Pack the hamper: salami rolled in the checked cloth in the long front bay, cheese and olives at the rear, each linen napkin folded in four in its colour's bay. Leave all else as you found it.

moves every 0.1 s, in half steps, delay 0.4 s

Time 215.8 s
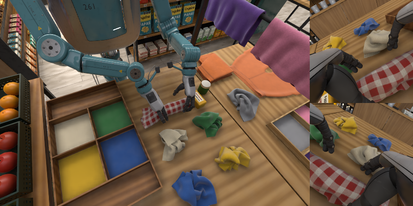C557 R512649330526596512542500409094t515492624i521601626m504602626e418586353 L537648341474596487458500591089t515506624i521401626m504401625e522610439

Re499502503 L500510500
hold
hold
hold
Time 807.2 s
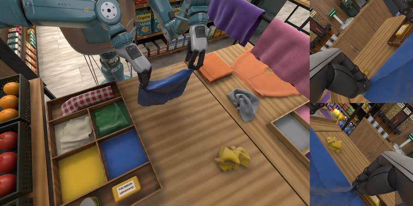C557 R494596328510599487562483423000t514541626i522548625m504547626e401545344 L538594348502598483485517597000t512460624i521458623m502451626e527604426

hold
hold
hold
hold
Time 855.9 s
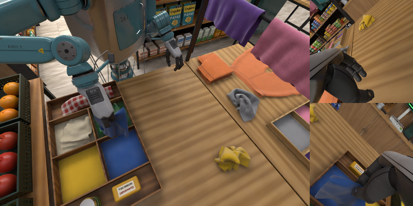C557 R467608298500600499545499411000t515535624i519548625m504547624e383555320 L529635391506600494429508570030t515476624i521430625m504431625e497629470

hold
R497500499
hold
R500500500
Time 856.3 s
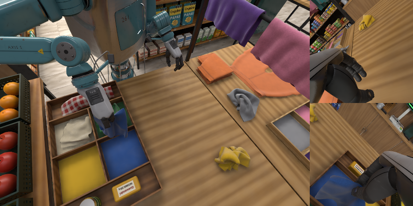C557 R467608298500600499546499411000t515535624i519548625m504547624e382556321 L529635390506600494429508570030t515476624i521430625m504431625e497629469

hold
hold
hold
hold
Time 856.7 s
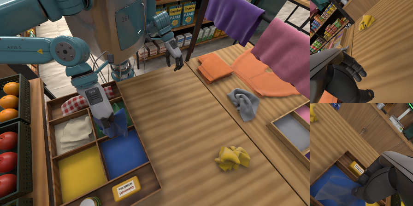C557 R467608298500600499546499411000t515535624i519548625m504547624e382556321 L529635390506600494429508570030t515476624i521430625m504431625e496629469

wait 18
R502502495500496500500
R501504488500492500500
R501508484502488499500
R501510484502486499500
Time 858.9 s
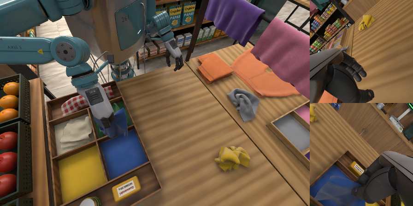C557 R467608298500600499546499411000t515535624i519548625m504547624e382556321 L529635390506600494429508570030t515476624i521430625m504431625e496629469

R502514490500490500500
R501518497500496500500
R500522500
R500522500
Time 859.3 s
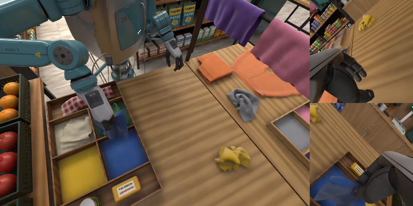C557 R468609295500600500551500414000t515535624i519548625m504547624e381556322 L529635390506600494429508570030t515476624i521430625m504431625e496629469

R498522501
R499520503
R496518509500502500500
R494516514500504500500
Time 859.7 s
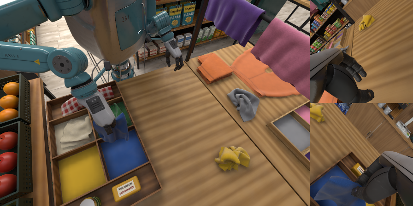C557 R468613294500600500554500416000t515535624i519548625m504547624e381556322 L529635390506600494429508570030t515476624i521430625m504431625e496629469

R494516514500504500500
R495518512500504500500
R496520509500504500500
R497520506500504500500
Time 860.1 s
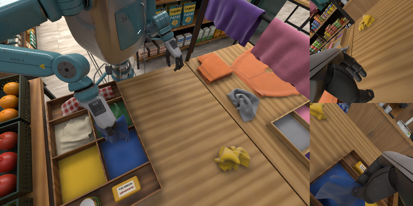C557 R467617295500600500553500415000t515535624i519548625m504547624e381556322 L529635390506600494429508570030t515476624i521430625m504431625e496629469

R497520504500504500500
R499522503
R501520502500502500500
R500514500500502500500
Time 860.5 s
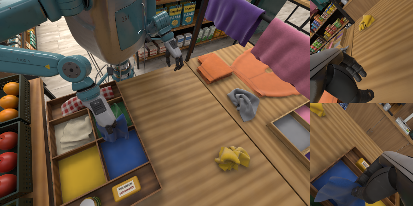C557 R466621298500600500551500414000t515535624i519548625m504547624e382556321 L529635390506600494429508570030t515476624i521430625m504431625e496629469

R500506500500502500500
hold
hold
R500500500
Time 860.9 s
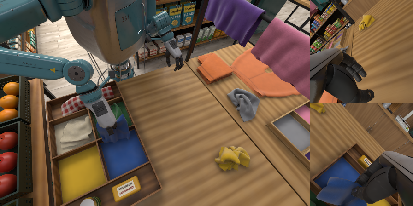C557 R466626298500600500549500413000t515535624i519548625m504547624e383556320 L529635390506600494429508570030t515476624i521430625m504431625e496629469

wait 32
R503502496
R504504491
R506508486500502500500
R507510483
R507512483500502500500
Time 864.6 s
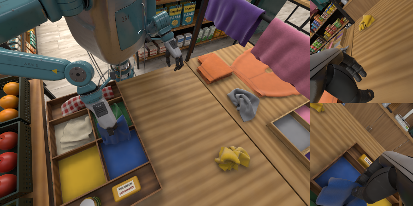C557 R466626298500600500549500413000t515535624i519548625m504547624e383556320 L529635390506600494429508570030t515476624i521430625m504431625e496629469

R507512483
R507512483
R508512485500502500500
R508514485
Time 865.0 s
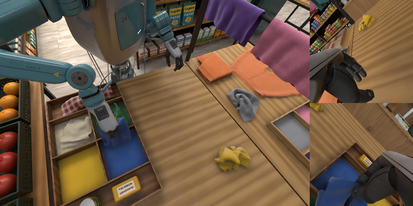C557 R467628295500600500548500412000t515535624i519548625m504547624e386557318 L529635390506600494429508570030t515476624i521430625m504431625e496629469

R508514485
R507514483
R507514483499502498500
R506516486
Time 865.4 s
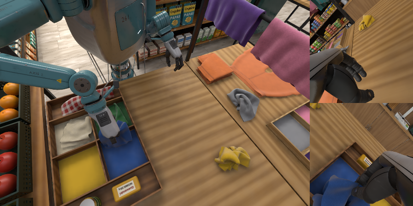C557 R469631292500600500547500412000t515535624i519548625m504547624e389557317 L529635390506600494429508570030t515476624i521430625m504431625e496629469

R505516484498502501500
R506514486
R508514485500502500500
R508514485
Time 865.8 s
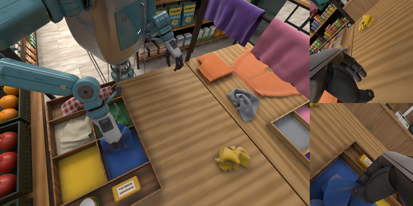C557 R470634288501600500546500411000t515535624i519548625m504547624e391557315 L529635390506600494429508570030t515476624i521430625m504431625e496629469

R508514485500502500500
R505514484
R506516486500502500500
R508516485
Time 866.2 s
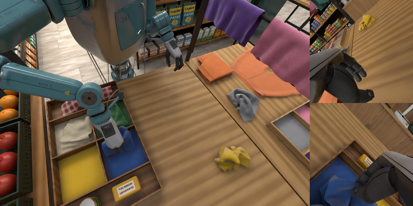C557 R472637285500600500545500411000t515535624i519548625m504547624e395558313 L529635390506600494429508570030t515476624i521430625m504431625e496629469

R508514485500502500500
R507510487500502500500
R504508491
hold
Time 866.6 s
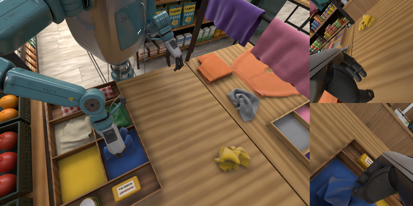C557 R473641282500600500544500410000t515535624i519548625m504547624e398559312 L529635390506600494429508570030t515476624i521430625m504431625e496629469

hold
hold
hold
R501502497
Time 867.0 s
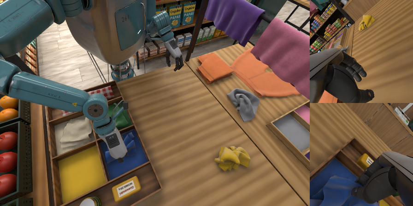C557 R474643279500600500543500410000t515535624i519548625m504547624e400559311 L529635390506600494429508570030t515476624i521430625m504431625e496629469

R503504494
R506508490500502500500
R505510488
R504512487
R505512488
R507512487
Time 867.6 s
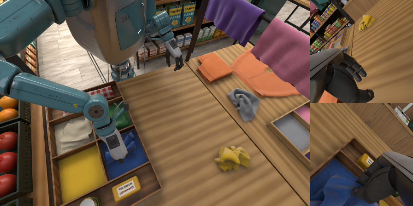C557 R475643278500600500543500410000t515535624i519548625m504547624e401560310 L529635390506600494429508570030t515476624i521430625m504431625e496629469

R508512489
R506514490
R505514488e513496495
R504514491
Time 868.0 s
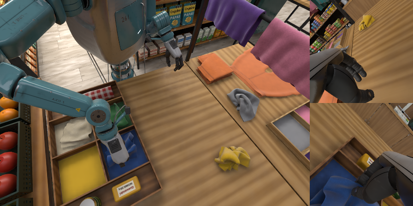C557 R476646276500600500542500409000t515535624i519548625m504547624e404561310 L529635390506600494429508570030t515476624i521430625m504431625e496629469

R506512490
R503514494
R503510494
hold
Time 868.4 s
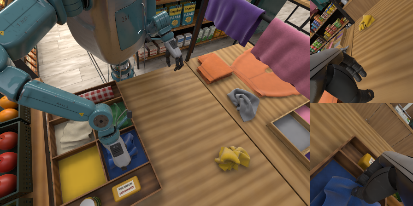C557 R477649273500600500542500409000t515535624i519548625m504547624e407561309 L529635390506600494429508570030t515476624i521430625m504431625e496629469

hold
hold
R498498501
R497498504t502517494i500490496m500499499
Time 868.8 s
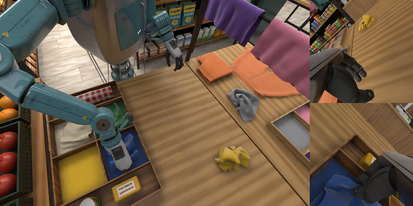C557 R478651272500600500542500409000t515535624i519548625m504547624e409562308 L529635390506600494429508570030t515476624i521430625m504431625e496629469

Rt501504498i502504500m500510501
R499498503t501492500i502516502m500520502
R499496503t500488501i501519501m500516501
R499496503t500487501i501518500m500513501
R499496503t500494500i500508499m500511501
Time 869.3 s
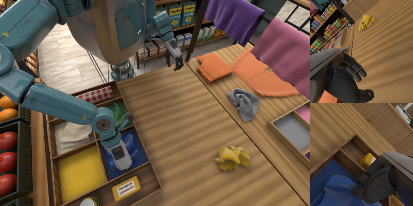C557 R478651272500600500542500409000t515536624i520550625m504549624e409561308 L529635390506600494429508570030t515476624i521430625m504431625e496629469

Rm500510501
R500498500m500509501
R501498497m500509501
R503498496501498497500m500509501
